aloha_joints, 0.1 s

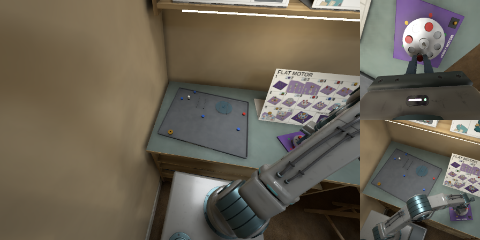R joints 46 36 -2 101 1 43 -2, 413 -386 65, 0 0 -100, -72 -69 0, 17. Torso joints 530. Base. Camera -4 163 683, 59 11 -80, 18 -98 0
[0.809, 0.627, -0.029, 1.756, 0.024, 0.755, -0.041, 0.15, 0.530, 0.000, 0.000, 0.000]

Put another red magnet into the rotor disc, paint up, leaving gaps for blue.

[0.808, 0.631, -0.029, 1.760, 0.025, 0.747, -0.040, 0.11, 0.530, 0.000, 0.000, 0.000]
